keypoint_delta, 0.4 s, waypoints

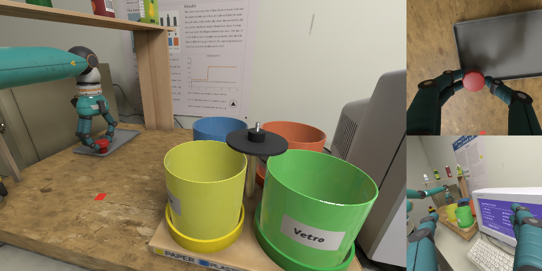R 416 -21 -59, -45 7 89, 89 14 44, 126, tips 0 -75 146, 12 74 147, -12 74 147. L -321 239 517, -1 100 -1, 41 1 91, 34, tips 0 26 145, 12 -24 146, -12 -25 147. Base. Head 30 23. Camera 282, 0 39 92, 100 0 0

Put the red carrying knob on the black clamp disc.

R500500500 L500493500493500485507500515t500479492i500516495m500517495 E500500
